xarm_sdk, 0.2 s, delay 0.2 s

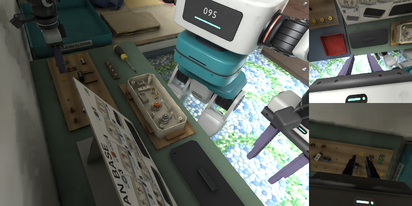R 514 -367 67, 0 0 -100, -33 -94 0, 37. L 438 360 190, 0 0 -100, -33 -94 0, 50. Base. Camera 765 289 583, -54 -40 -74, -67 74 9
right.set_servo_cartesian([513.5, -366.6, 67.1, -179.8, 0.0, -19.3])
right.set_gripper_position(244)
left.set_servo_cartesian([437.8, 359.8, 189.5, -179.9, -0.1, -19.2])
left.set_gripper_position(331)
base.move(0.0, 0.0, 0.0)

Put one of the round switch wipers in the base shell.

right.set_servo_cartesian([515.3, -370.8, 32.3, -180.0, 0.1, -19.2])
right.set_gripper_position(309)
left.set_servo_cartesian([438.0, 359.9, 189.7, -179.9, -0.1, -19.2])
